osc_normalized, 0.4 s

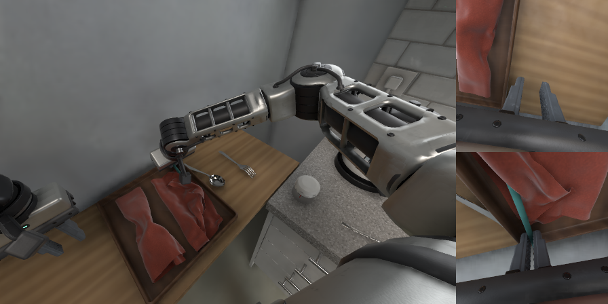R 518 1 30, 47 17 -87, -33 94 0, 7. L 331 214 91, 1 0 -100, -40 92 0, 26. Base. Head -22 45. Camera 115 -31 441, 66 -27 -71, -37 -93 0

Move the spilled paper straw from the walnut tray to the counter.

[0.010, 0.002, 0.032, -0.014, 0.004, 0.030, 0.89, 0.000, 0.000, 0.000, 0.000, 0.000, 0.000, 0.52, 0.000, 0.000, 0.000, 0.000, 0.000]
